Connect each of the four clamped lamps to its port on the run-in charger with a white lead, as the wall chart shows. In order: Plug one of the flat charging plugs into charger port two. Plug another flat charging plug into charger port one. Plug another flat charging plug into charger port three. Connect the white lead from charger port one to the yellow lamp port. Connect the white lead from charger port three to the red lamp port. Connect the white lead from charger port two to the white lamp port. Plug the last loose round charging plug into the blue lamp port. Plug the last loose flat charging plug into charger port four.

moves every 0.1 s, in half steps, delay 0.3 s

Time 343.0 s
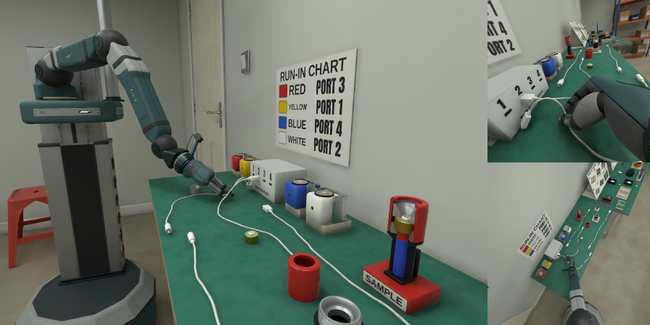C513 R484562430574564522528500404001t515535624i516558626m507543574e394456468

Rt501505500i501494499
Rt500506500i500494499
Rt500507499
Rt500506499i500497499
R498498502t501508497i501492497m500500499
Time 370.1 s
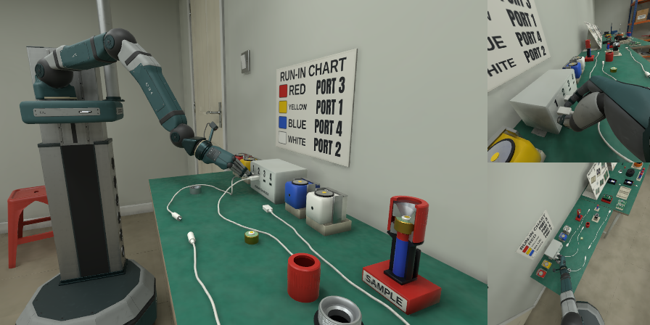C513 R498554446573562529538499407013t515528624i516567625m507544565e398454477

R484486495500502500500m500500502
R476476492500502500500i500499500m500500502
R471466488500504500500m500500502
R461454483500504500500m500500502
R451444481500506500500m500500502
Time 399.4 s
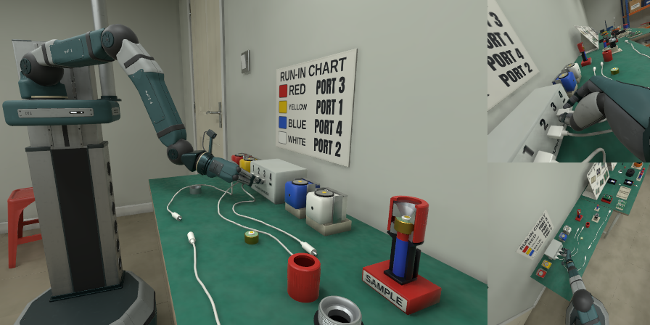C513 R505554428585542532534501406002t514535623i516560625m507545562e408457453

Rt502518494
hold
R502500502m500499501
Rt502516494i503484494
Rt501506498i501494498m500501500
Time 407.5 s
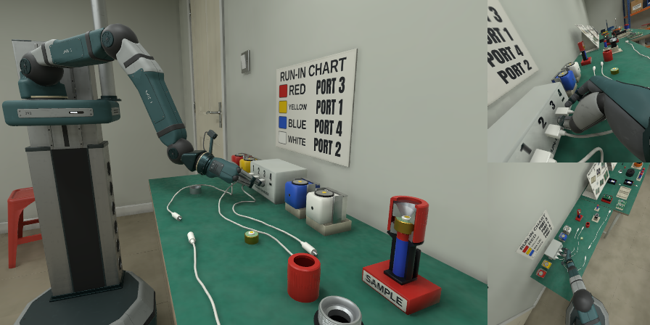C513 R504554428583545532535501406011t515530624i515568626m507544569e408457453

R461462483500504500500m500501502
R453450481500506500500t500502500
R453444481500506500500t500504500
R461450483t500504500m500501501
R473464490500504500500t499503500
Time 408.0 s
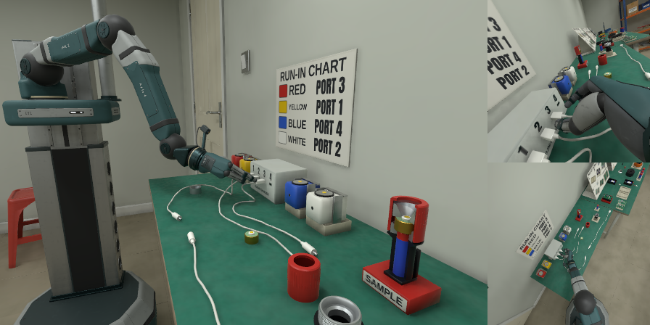C513 R497548425584545529532501405018t516522625i515567626m507543573e405447451

hold
hold
hold
hold
R494488504492496505500
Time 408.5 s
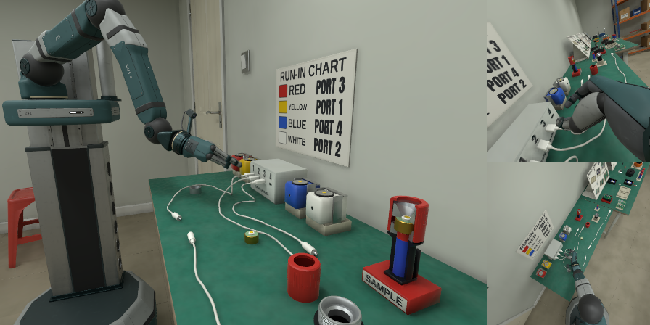C513 R490539422585545526529501404014t515527625i515567626m507544574e401438450

R487476507485492513500
R483464513479488519500
R479458517474486522500
R479454517472482524500
R481456517472482524500
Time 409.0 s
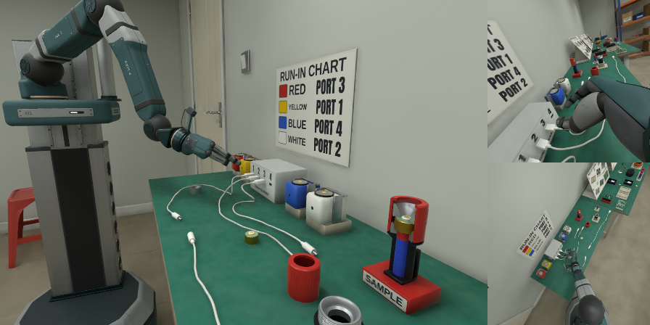C513 R488537423581552526533496406014t515527625i515567626m507544574e399432451

R481458519474482522500
R480460521474480522500
R478462521474480522500
R476466520474478522500
R474474524474478522500
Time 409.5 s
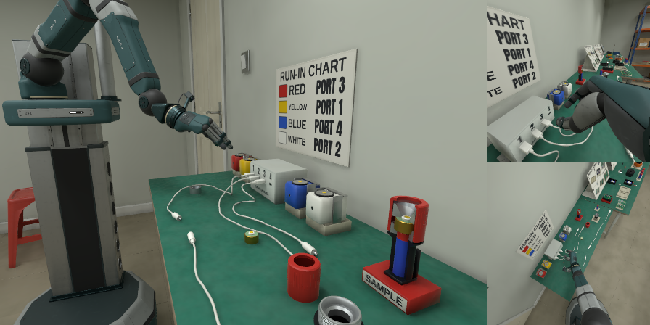C513 R482526427565573523549483414014t515527625i515567626m507544574e391418455

R472480526474476522500
R468486528476476522500
R466490528476476522500
R466494528476476520500
R464500529476474520500
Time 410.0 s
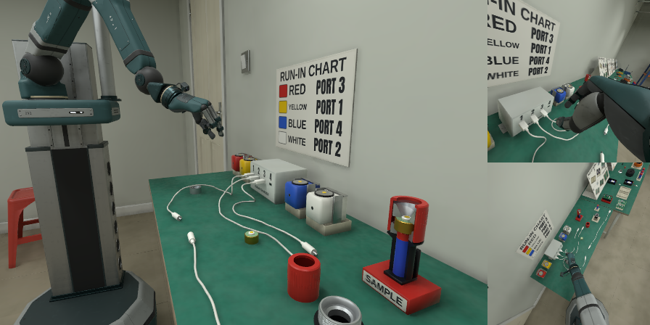C513 R475520432545588515568476431014t515527625i515567626m507544574e383408460

R462506531478474521500
R460506533479474519500
R460504533479472519500
R462504533479472519500
R464504533479470519500
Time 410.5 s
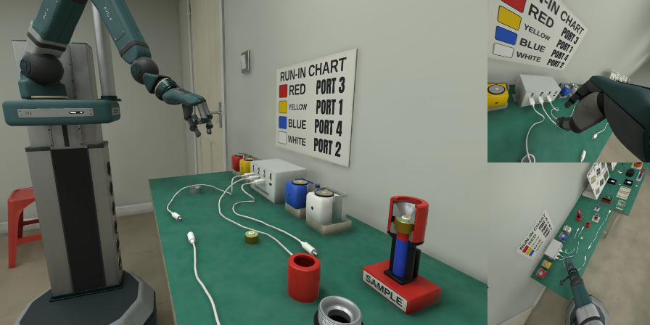C513 R464520439526597504586479453014t515527625i515567626m507544574e378402464

R464506533481470519500
R462506533481470517500
R462506533481470517500
R462506531481470517500
R464506529483470515500
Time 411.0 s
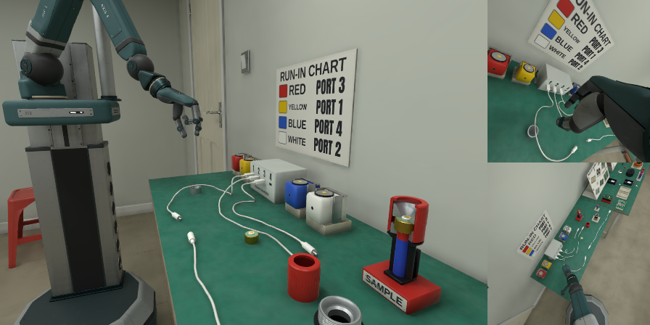C513 R454521447511599490597487480014t515527625i515567626m507544574e373399468

R468506526485474513500
R476504520489480509500
R487504511494488506500
R496502506
hold
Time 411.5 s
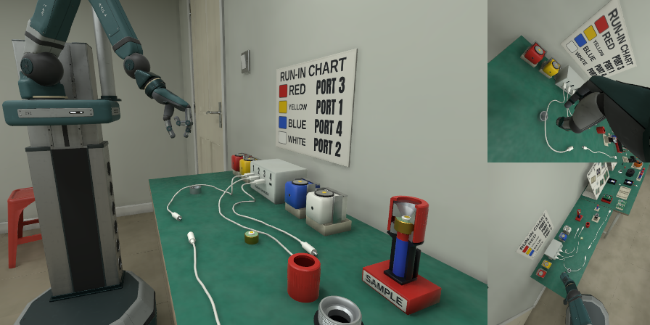C513 R445523453503597476600499506014t515527625i515567626m507544574e370396471

hold
B501500499
B505500489
B513500471
R498500496 B521499453
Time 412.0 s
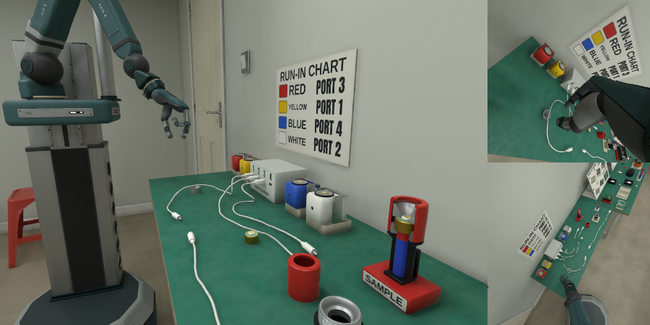C513 R444523454502597474600500510014t515527625i515567626m507544574e370396471

B525499445
R500500496 B524499449
B517499462
B509500482
R500500504 B508500501
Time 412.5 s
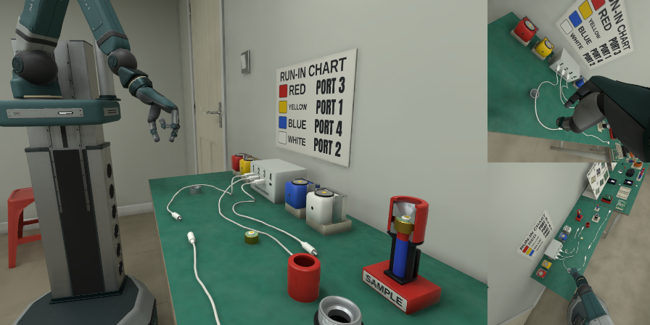C513 R439523427498597474600500495014t515527625i515567626m507544574e368396456

B516500516
R500500498 B529501526
R499502494 B542501535
B552502542
R502500502 B559502548
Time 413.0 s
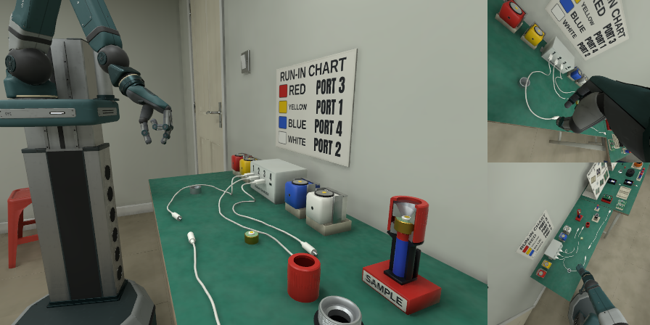C513 R440523420499597474600500495014t515527625i515567626m507544574e369396448

B564503553
B568503555
B569503556
B567503555
B562503551
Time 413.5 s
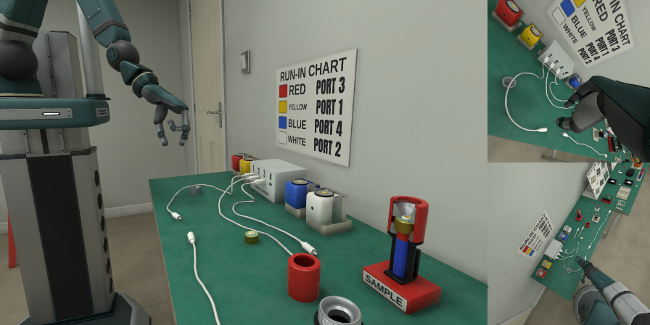C513 R456523411503597475599500513014t515527625i515567626m507544574e381396426

B556503546
B547502537
R498500500 B536501528
B523501517
R498498501 B510501509
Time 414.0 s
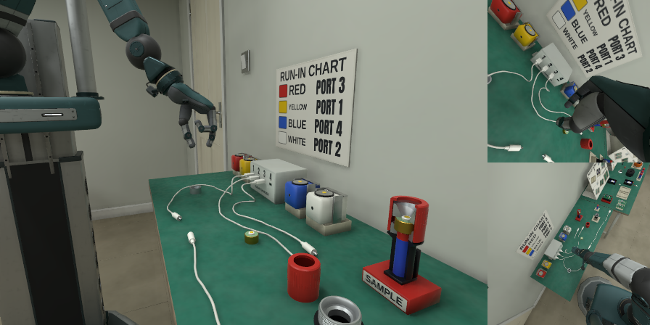C513 R473523405507597476595500530014t515527625i515567626m507544574e397396407

hold
hold
Rt500499500i500501500 B500500500
Rt500492501i499510501
Rt500478502i499524501
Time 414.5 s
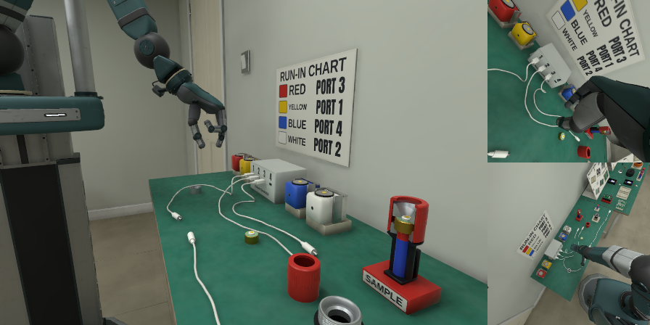C513 R476523404508597476594500533014t515527625i515567626m507544574e400396403

Rt500468500i500531499
Rt500470497i501526497
Ri501515497
hold
hold
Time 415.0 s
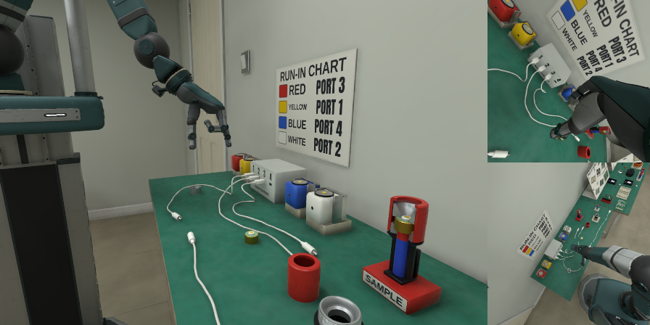C513 R476523404508597476594500533061t515496625i515600626m507544574e400396403

hold
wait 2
R482508492492494498500t501515501i500484500
R464518482485486495500t501516501i500482499
R448528473479480493500t500513498i500485494
R443538469475476492500t500509492i501487483
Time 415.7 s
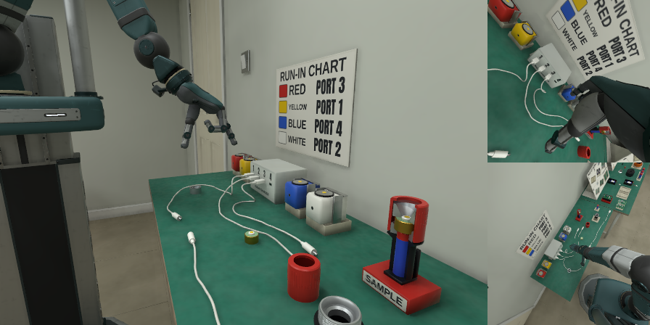C513 R476523404508597475594500533071t515489623i515605624m507544574e400396403

R443562467475478494500t500511485i501489486
R447586468477482495500t500509485i501491491
R459602477484488497500t501511490i501490498
R469606484490494497500t501511496i500494500
R478592491t501510499i501495500
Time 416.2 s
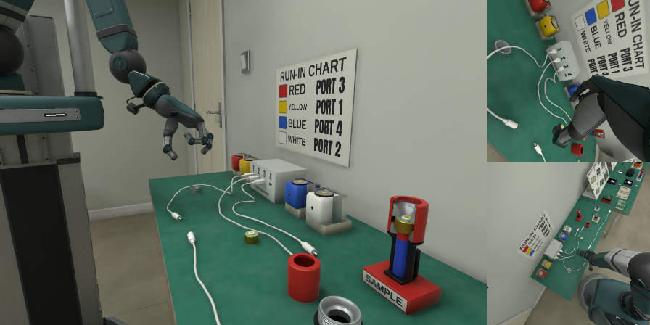C513 R463534396519589460587503549033t516513613i516577609m507544574e408401401

R483570495t500502500i500497500
R490538497
Rt500501500i500499500
R500500500t500503500
Rt500501499i500498499
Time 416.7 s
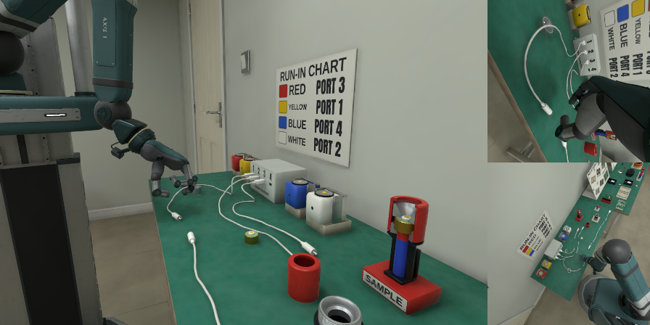C513 R456556393522586455585505552017t517524607i517567608m507544574e427420398

Rt500502500i500500499
Rt501501500i500501500
Ri500501501
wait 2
R498518499
R498536499
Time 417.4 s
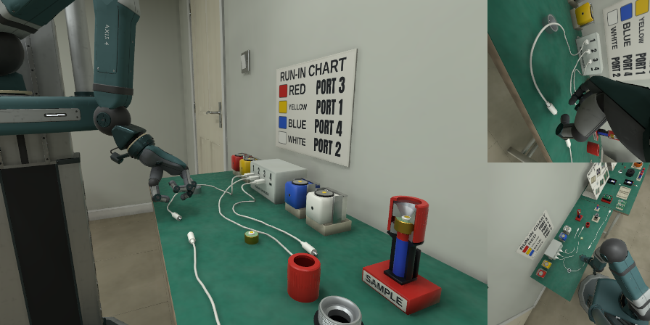C513 R457557393523586455585505552014t518527607i517567608m507544574e427420398

R500544500
R501536498
R500530500
R500524500
R500514500
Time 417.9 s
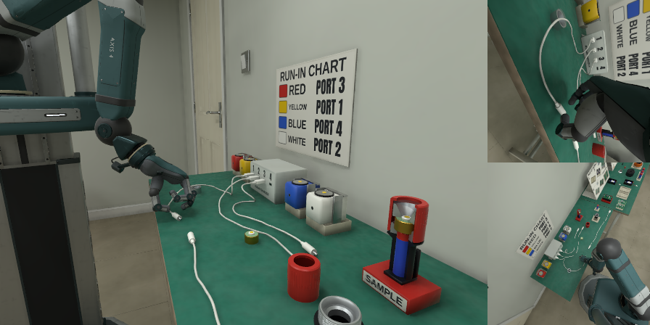C513 R456564393522586455585505552014t518527607i517567608m507544574e432428398

hold
hold
Rt500505499i501495500
hold
Rt500504500
Rt500502500i500496500
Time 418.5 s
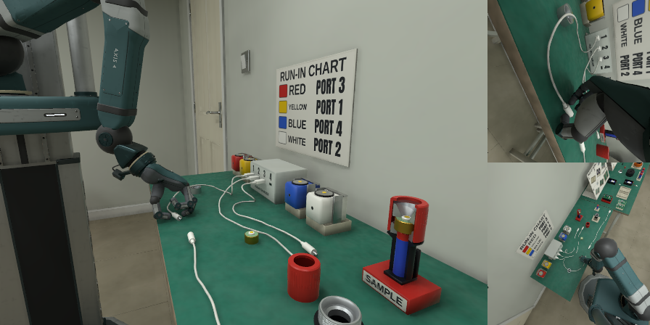C513 R457567393523586455585505552013t518527607i517566607m507544574e434431398

Ri500496501
Rt500502500i500496501
Rt500503500i501496501
Rt500503500i501495500
Rt500499500i500499500
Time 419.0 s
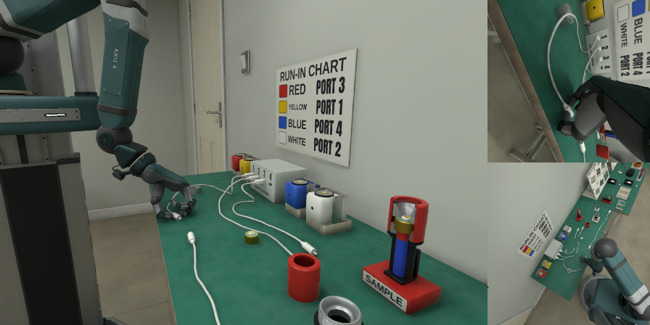C513 R457567393523586455585505552005t518532606i518560607m507544574e434431398

Rt500503498i500496498m500500499
Rt501508495i501492495m500500497
Rt501511494i502490494
Rt501510495m500500497
Rt501511495i502489494m500500497
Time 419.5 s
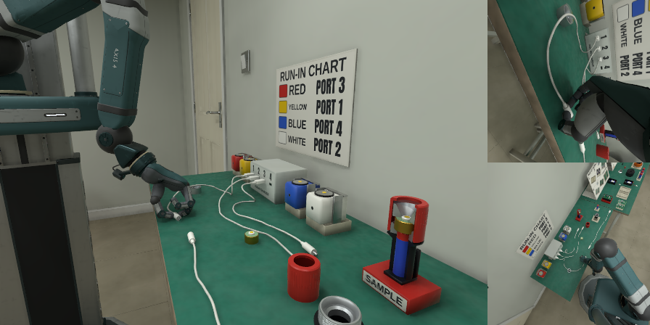C513 R457567393523586455585505552002t518534606i518558607m507544573e434431398

Rm500500497
Rm500500497
R496494499
R496476499m500500497
R498462499t501509495i502491495m500500497
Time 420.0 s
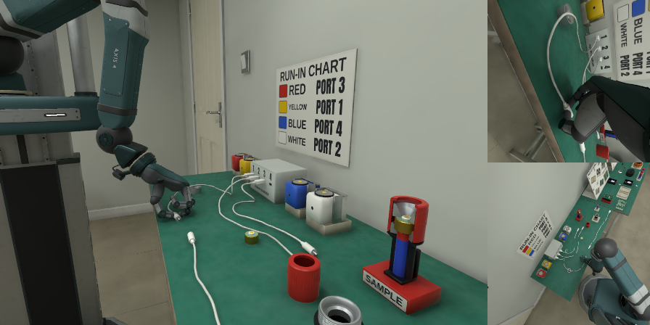C513 R457567393523586455585505552002t518535606i518558607m507544568e434431398

R499458497t500505497i501494497m500500497
R499468497t500504498i501495498m500501498
R501484498500500500500m500501498
hold
Ri501495497
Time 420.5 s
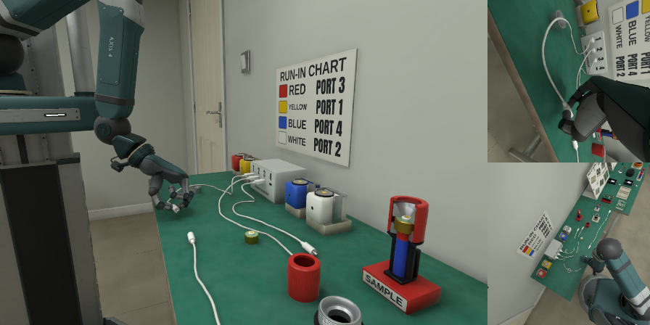C513 R456560393523586455585505552002t518534606i518557608m507544564e429423398

hold
hold
hold
R501478515497490503500
R504462527494486505500
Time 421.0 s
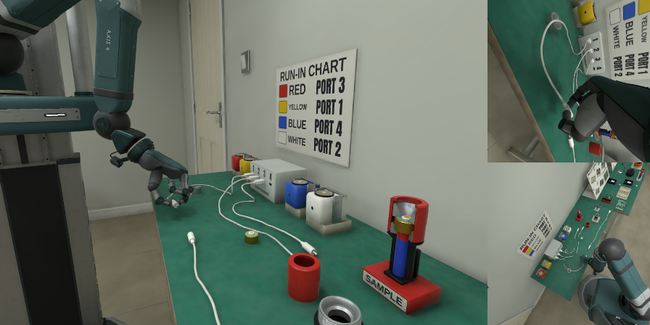C513 R456559393522586455585505552002t518534606i519557608m507545562e428422398

R502468521495488503500t501505498
hold
hold
hold
R499500502
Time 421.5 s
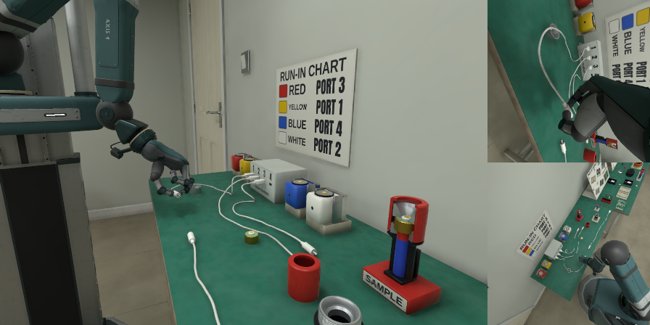C513 R456554396524585454581509558002t518534606i519557608m507545562e424416401

R510496507500498500500
R534488519497490501500
R552474533492482504500
R558458550489474507500
R552444561487468508500
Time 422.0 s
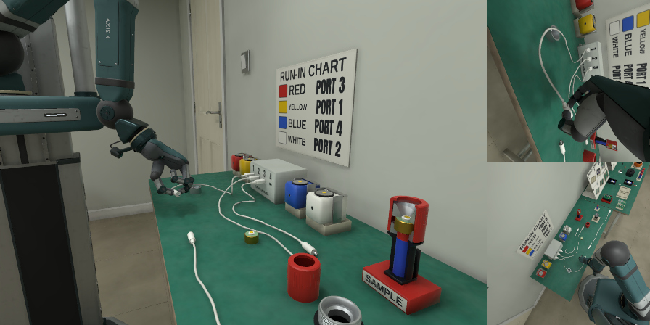C513 R458553397524585454580509559002t518534606i519557608m507545562e423415402

R533438567485466508500
R517434566485464508500t500506497i501494497
R505432563485466508500t500508496i501492496
R501430561485466508500t500509496i502491495
R497434562485466508500t500510495i502490494
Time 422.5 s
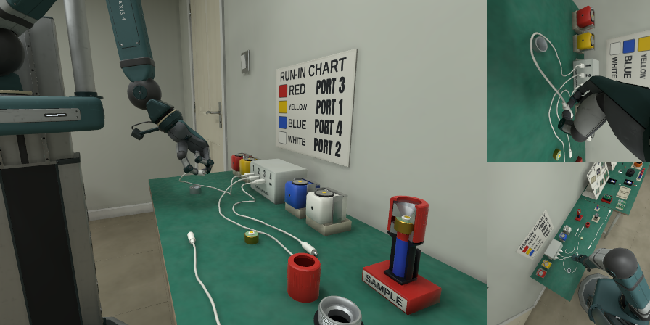C513 R470541410531582452562521576002t518534606i519557608m507545562e412404410

R496440566485464508500t501511494
R495450568486464506500
R490462570487464507500
R486472571487464507500
R484484570487464507500t501510495
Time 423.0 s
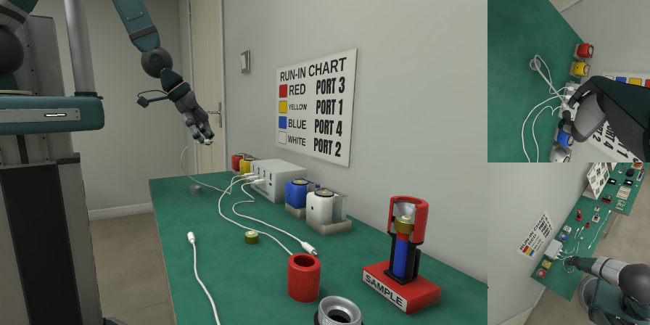C513 R471524426541577452534536587002t518534606i518557608m507545562e398395414

R484498570488464505500t500511494
R484514570488464505500
R487530567486464504500
R493550561486466504500t501511494i502489493
R500574552486468504500
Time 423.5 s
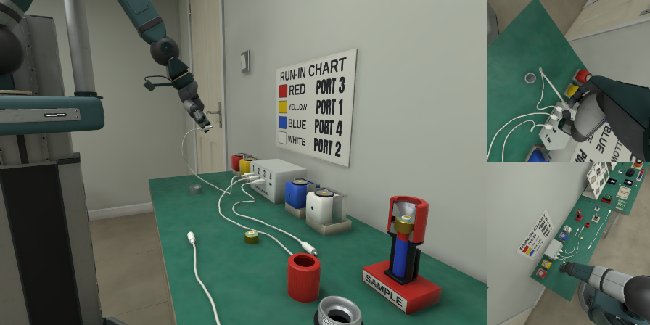C513 R469520444552574458504547588002t518534606i518557608m507545562e395395420

R506594542486470504500
R510602535488472505500
R518598531491478503500
R531584529493484502500
R540566527496490501500
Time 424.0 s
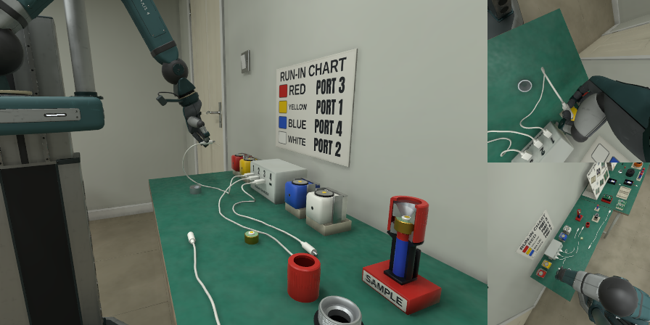C513 R469537457560572465477558578002t518534606i518557608m507545562e409408432

R540544527
R531524520
R515508511
Rt501510495i502491494
R499498502t500506497i501494496
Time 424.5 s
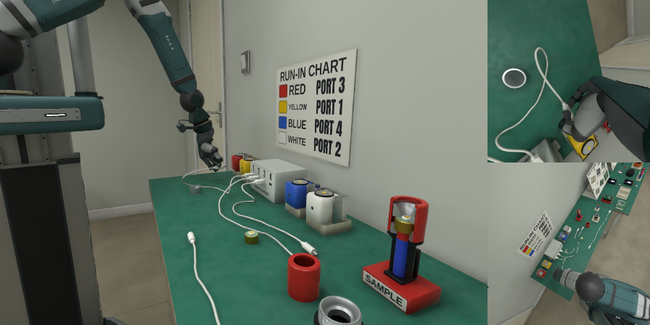C513 R478555463563571468468561573002t518534606i518557608m507545562e419423439

Rt500504498i501495497
hold
hold
hold
hold
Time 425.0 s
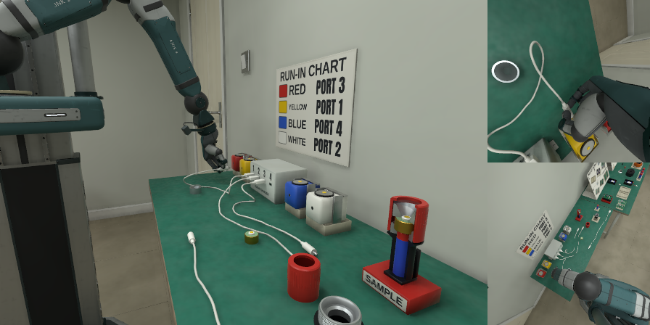C513 R480555464563571468469561573002t518534606i518557608m507545562e419423439

hold
R519502506498506506500
R536504512496510511500
R543504516496510511500
R536504513498506508500t500506497i501494497
R524502510t500507497i501493496
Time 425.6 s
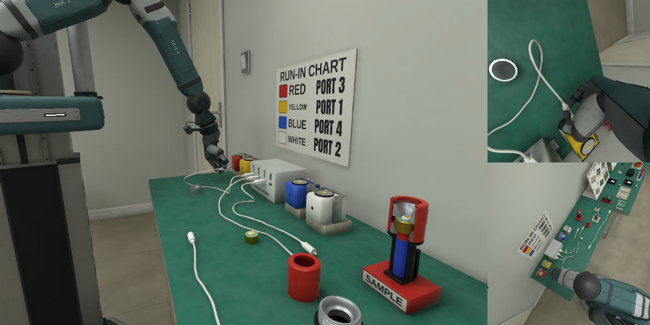C513 R483556465559573465469561573002t518534606i519557608m507545562e421426439

R517500505t500505498i501495497
R513498504
R511500504
R507500504
hold
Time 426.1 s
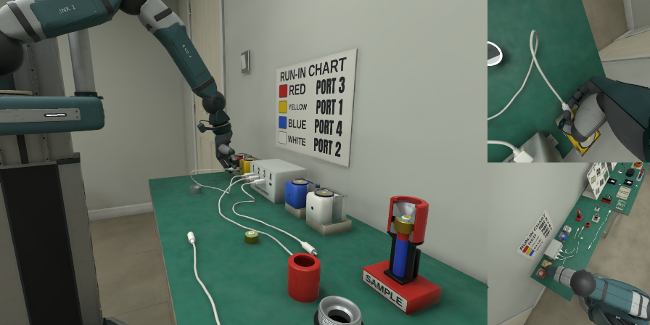C513 R489556468555574462469560573002t518534606i518557608m507545562e424430440

Rt500506497i501494497
Rt500508496i501493496
Rt500509496i501492496
Rt501510495i502491495
R504500501t501513493i503488493m500500501
R510498501500504500500t502520488i504482488
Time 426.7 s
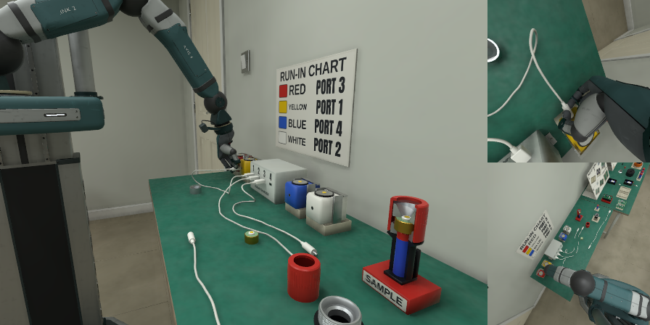C513 R490556468556574462469560573002t518534606i519557607m507545562e424431440

R516496503t502521487i504481487
R520496504500504500500t502522486i505480486
R522496505m500500499
hold
hold
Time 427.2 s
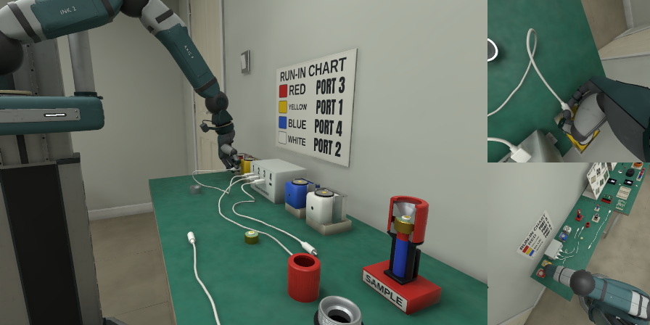C513 R491556468554575462469560574001t519535606i519557607m507545563e424432440

R506498500
R501498498
R497500497
R495500496500500500500
R495500496
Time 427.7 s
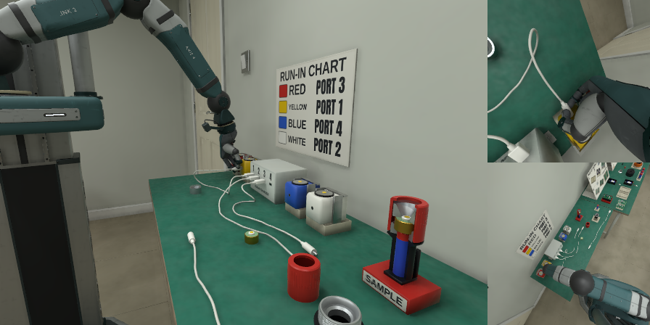C513 R492556469554575461470560574001t519535607i518557608m507545562e424432440

hold
R499500497
R501500498
hold
hold
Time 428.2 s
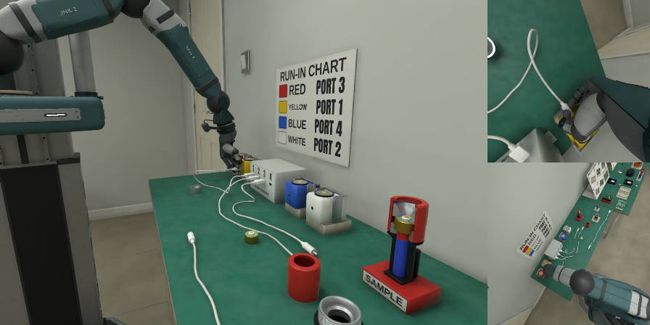C513 R492556468554575462470560574001t519535607i518557608m507545562e424432440

Rt501516490i503484490
Rt500505498i501495498
Rt500499500i500501500
Rt500496501i499503500
Rt500494501i499506500m500500501
Rt499490499i498511499m500499505
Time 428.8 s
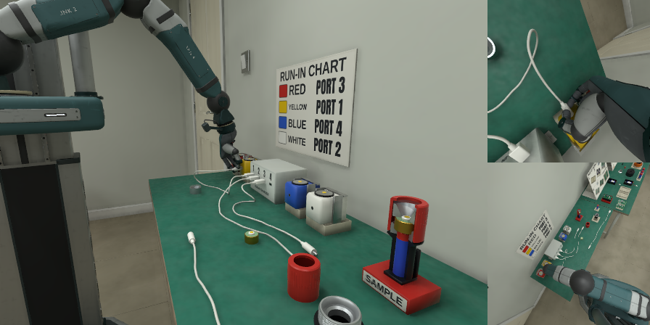C513 R492556468554575461470560574002t519535607i519558609m507545562e424432440

Rt499494499i499508499m500499506
Ri500504499m499500506
R497498501m499500506
R494490505i500499500m500500505
R487482508500498500500
